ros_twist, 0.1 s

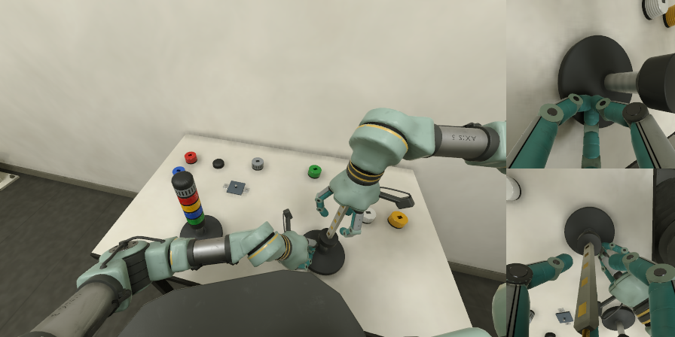R 341 -267 943, 0 0 -100, -40 92 0, 49, tips 0 -32 147, 28 16 146, -28 16 146. L 335 -219 774, 13 -64 -76, 15 -74 65, 0, tips 0 6 146, 5 -2 146, -5 -2 146. Base. Head -10 45. Camera 104 -16 1389, 69 -12 -71, -18 -98 0

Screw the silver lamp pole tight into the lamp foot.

right_twist: {linear: {x: 0.000, y: 0.000, z: 0.000}, angular: {x: 0.01, y: 0.00, z: 1.97}}
right_gripper: {position: 0.049}
right_thumb: {thumb_x: 0.000, thumb_y: 0.000, thumb_z: 0.000}
right_index: {index_x: 0.000, index_y: 0.000, index_z: 0.000}
right_middle: {middle_x: 0.000, middle_y: 0.000, middle_z: 0.000}
left_twist: {linear: {x: 0.000, y: 0.000, z: 0.000}, angular: {x: 0.00, y: 0.00, z: 0.00}}
left_gripper: {position: 0.050}
left_thumb: {thumb_x: 0.000, thumb_y: 0.000, thumb_z: 0.000}
left_index: {index_x: 0.000, index_y: 0.000, index_z: 0.000}
left_middle: {middle_x: 0.000, middle_y: 0.000, middle_z: 0.000}
cmd_vel: {linear: {x: 0.000, y: 0.000}, angular: {z: 0.00}}
head: {pan: 0.00, tilt: 0.00}
